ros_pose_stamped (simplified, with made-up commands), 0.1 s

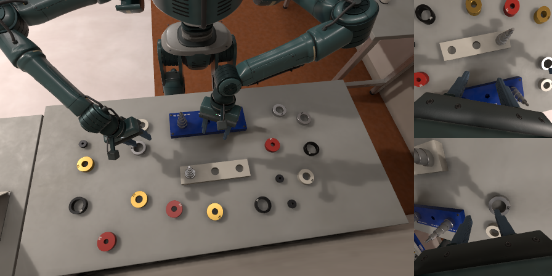R 409 -249 72, -6 35 -94, 16 -92 -35, 50. L 442 6 146, 23 -12 -97, -41 -91 1, 60. Base. Camera 729 -79 787, -39 8 -92, 13 99 3
right_pose: {position: {x: 0.4093, y: -0.2493, z: 0.0717}, orientation: {x: -0.980, y: -0.084, z: 0.014, w: 0.178}}
right_gripper: {position: 0.0503}
left_pose: {position: {x: 0.4422, y: 0.0063, z: 0.1463}, orientation: {x: 0.969, y: -0.208, z: 0.125, w: 0.034}}
left_gripper: {position: 0.0600}
base: {forward: 0.0000, left: 0.0000, turn_left: 0.000}

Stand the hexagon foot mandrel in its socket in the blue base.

right_pose: {position: {x: 0.4090, y: -0.2492, z: 0.0718}, orientation: {x: -0.980, y: -0.084, z: 0.014, w: 0.178}}
left_pose: {position: {x: 0.4811, y: -0.0308, z: 0.1447}, orientation: {x: 0.972, y: -0.194, z: 0.126, w: 0.033}}
base: {forward: -0.0001, left: 0.0000, turn_left: 0.000}
